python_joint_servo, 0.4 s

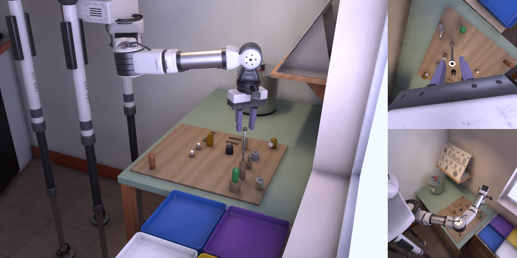R joints 61 96 -85 78 -85 96 64, 797 -217 203, -1 0 -100, -71 -70 0, 32. Torso joints 666. Base. Camera 1095 -1257 741, -37 81 -46, 91 41 0
arm.servo_j([1.056, 1.676, -1.490, 1.360, -1.479, 1.676, 1.109])
arm.gripper.move(0.032)
torso.move(0.666)
base.move(0.000, 0.000, 0.000)

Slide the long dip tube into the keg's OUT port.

arm.gripper.move(0.000)
